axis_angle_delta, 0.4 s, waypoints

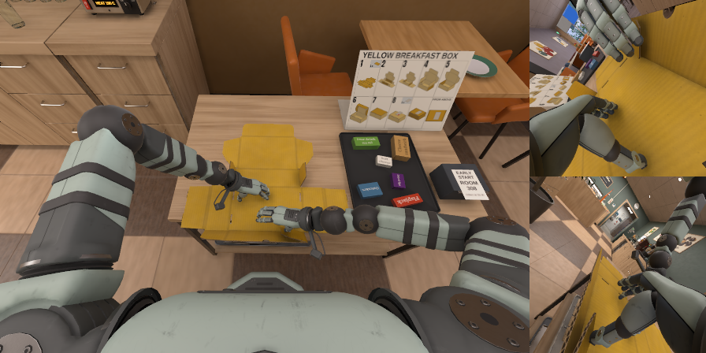R 327 -27 805, 10 33 -94, 27 90 34, 81, tips 12 -7 103, 18 89 104, 3 90 106, -10 90 102. L 440 41 753, 1 -3 -100, -10 99 -3, 81, tips 13 7 103, 18 -89 104, 3 -90 106, -11 -90 102. Base. Head 0 60. Camera 118 -1 1467, 50 0 -87, 0 -100 0

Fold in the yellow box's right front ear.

right position: 2.9 -4.3 2.7; rotation: 0.15 0.20 -0.97 0.5; gripper: 8.0; thumb: 0.2 -0.1 0.0; index: 0.0 0.0 0.0; ring: 0.0 0.0 0.0
left position: -0.3 0.4 -0.9; rotation: 0.92 0.40 0.00 1.7; gripper: 7.0; thumb: -0.1 -0.2 0.1; index: 0.0 0.0 0.0; middle: 0.0 0.7 0.2; ring: 0.0 0.0 0.0
base: 0.0 0.0 0.0
